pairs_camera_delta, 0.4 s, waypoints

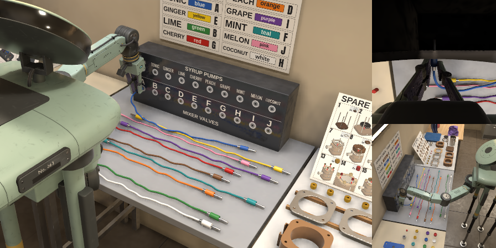R -198 -144 1809, 8 73 68, 85 31 -43, 15. Base. Camera 923, 4 -85 -52

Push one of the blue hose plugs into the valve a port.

position x=+5 y=-3 z=+8 rotation rx=+0.5 ry=+0.3 rz=-0.4 grip=-15 | base forward=+1 left=+0 turn_left=+0.0
